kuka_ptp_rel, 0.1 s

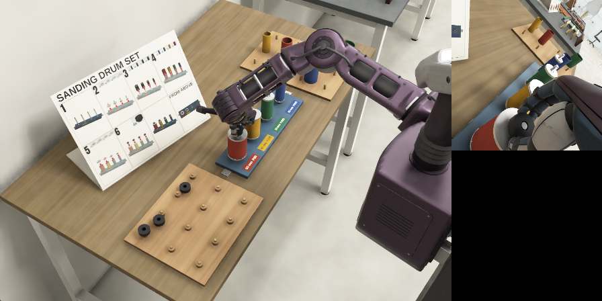R joints 105 3 -133 75 92 -82 140, 560 -70 118, 0 0 -100, 32 -95 0, 24, tips 11 20 104, 20 57 105, 4 56 105, -9 35 47, -18 35 43. Torso joints 732. Base. Camera -70 662 1107, 45 -49 -74, -74 -67 0

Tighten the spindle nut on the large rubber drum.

GRIP(11.1)
SET_thumb({thumb_x -2.0, thumb_y -11.0, thumb_z 2.0})
SET_index({index_x 1.0, index_y 5.1, index_z 1.0})
SET_middle({middle_x 0.0, middle_y 6.0, middle_z 2.0})
SET_ring({ring_x 0.2, ring_y -1.0, ring_z 0.3})
